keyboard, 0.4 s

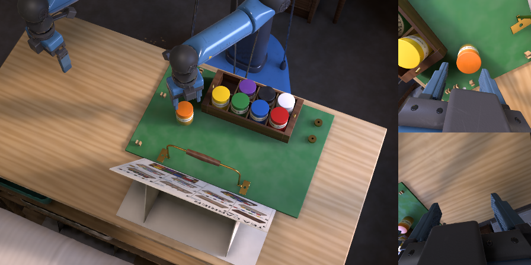R -412 1381 896, 0 100 0, -76 0 65, 94. L -41 1500 822, 1 100 0, -93 1 -38, 59. Base. Camera 1614, 0 90 43, 100 0 0

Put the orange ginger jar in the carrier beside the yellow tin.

L> a7 f5 s2
